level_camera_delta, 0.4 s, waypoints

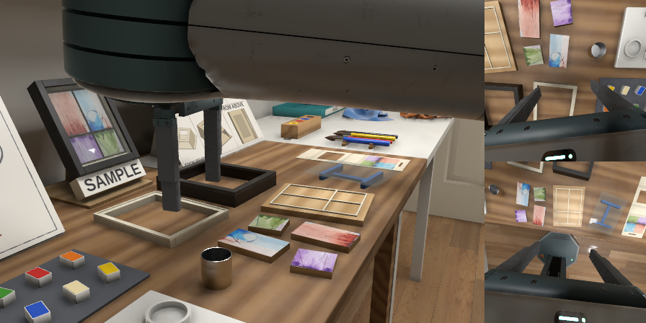R 260 40 719, 0 100 0, 49 0 87, 128. L -74 208 627, 0 100 0, -35 0 -94, 128. Base. Camera 297, 0 26 97, 100 1 0

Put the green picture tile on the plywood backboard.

R498502505499500500500 L499502504500499498500 B483517500
